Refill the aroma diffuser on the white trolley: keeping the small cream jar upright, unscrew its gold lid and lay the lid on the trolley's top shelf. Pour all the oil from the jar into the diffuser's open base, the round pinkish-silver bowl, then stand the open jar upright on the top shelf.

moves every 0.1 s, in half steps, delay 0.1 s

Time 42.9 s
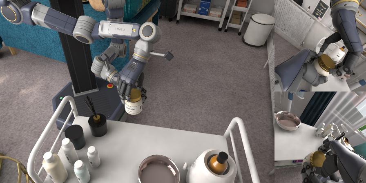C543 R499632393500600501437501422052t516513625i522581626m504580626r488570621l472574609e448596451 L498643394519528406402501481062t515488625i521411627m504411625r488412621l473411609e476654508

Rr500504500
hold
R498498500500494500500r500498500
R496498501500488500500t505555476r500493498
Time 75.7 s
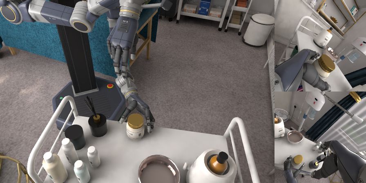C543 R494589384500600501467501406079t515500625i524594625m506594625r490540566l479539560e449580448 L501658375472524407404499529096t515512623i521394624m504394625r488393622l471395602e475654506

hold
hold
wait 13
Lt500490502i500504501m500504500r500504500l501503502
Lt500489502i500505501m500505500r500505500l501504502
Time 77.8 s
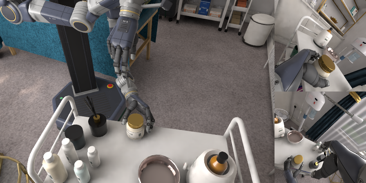C543 R494589384500600501467501406079t515500625i524594625m506594625r490540566l479539560e449580448 L501658375472523407404499529083t516500624i521403626m504401625r488399622l472399604e475654506

Lt500493500i500505500m500505500r500504500l500509505
Lt500493500i500505500m500505500r500504500
Lt500494500i500505500m500505500r500504500l500500501
Lt500499500i500505500m500505500r500504500l500503501
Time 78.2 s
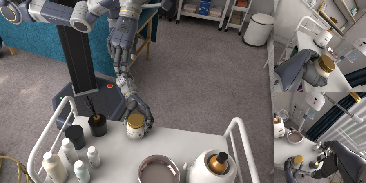C543 R494589384500600501467501406079t515500625i524594625m506594625r490540566l479539560e449580448 L501658375471523407404499529069t515492624i521409625m504408625r488405622l472406608e475654506

Lt500501500i500501500m500505500r500504500l500508502
Lt501500500m501500500r500505500l500505502
Lt501476498i500511500m500504500r500507500l500502500
Lt503454489i499523499m500510499
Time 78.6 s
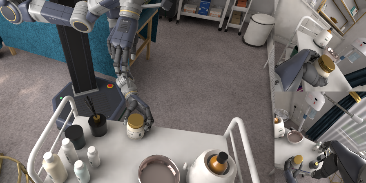C543 R494589384500600501467501406079t515500625i524594625m506594625r490540566l479539560e449580448 L501658375472523407404499529067t515492624i521410625m504410625r488411622l473413610e475654505

Lt506441479i499533496m500517498
Lt505444479r500508500
Lt505444477i499536494m501521496l500502500
hold
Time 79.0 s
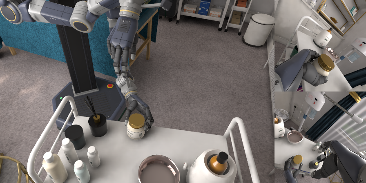C543 R494589384500600501467501406079t515500625i524594625m506594625r490540566l479539560e449580448 L501658375472523407404499529063t516487625i522410625m504409625r487411622l473413609e475654506

Lr501509499
R498502500
R501514496
R504532491
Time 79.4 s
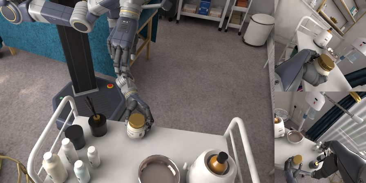C543 R495591383500600501467501406079t515500625i524594625m506594625r490540566l479539560e449581447 L501658375472523407404499529061t516487624i522411625m504410625r487411621l473415609e475654505

R511556485
R515578480
R516588475
R518588475 Lt503446477m501521497r501510500
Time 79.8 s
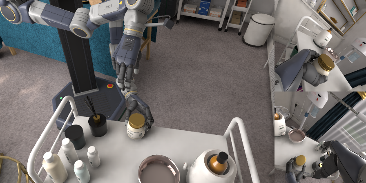C543 R498607379499600501467501406079t515500625i524594625m507594625r490540566l479539560e448588445 L501658375472523407404499529061t516487624i522411625m504410625r488411621l473415609e475654505

R516588475 L498500500
R515590478 L496502501
R510588483 L498504500
R504586491
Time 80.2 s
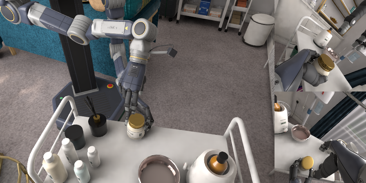C543 R502625374499600501466501406079t515500625i524594625m507594625r490540566l479539560e447591442 L501658375472523407404500529062t516487624i522411625m504410625r488411622l473415609e475654506

R501580496e494528501 L499504502
R498572500
R499556502
R498542500
